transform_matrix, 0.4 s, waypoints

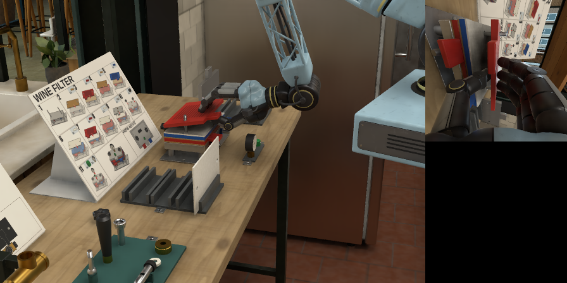R 713 -47 123, 91 30 -27, 26 7 96, 8, tips 0 -20 176, 30 11 177, 0 12 177, -30 12 177. Camera -209 1205 684, 54 -74 -39, -81 -58 -2
matrix: -0.310 0.259 0.915 0.713 0.951 0.066 0.303 -0.047 0.018 0.964 -0.267 0.123; gripper: 0.008; thumb: 0.000 -0.020 0.176; index: 0.030 0.011 0.177; middle: 0.000 0.012 0.177; ring: -0.030 0.012 0.177

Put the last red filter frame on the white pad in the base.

matrix: -0.309 0.486 0.817 0.711 0.951 0.162 0.263 -0.047 -0.004 0.859 -0.513 0.120; gripper: 0.022; thumb: 0.000 -0.026 0.175; index: 0.030 0.021 0.178; middle: 0.000 0.021 0.178; ring: -0.030 0.021 0.178
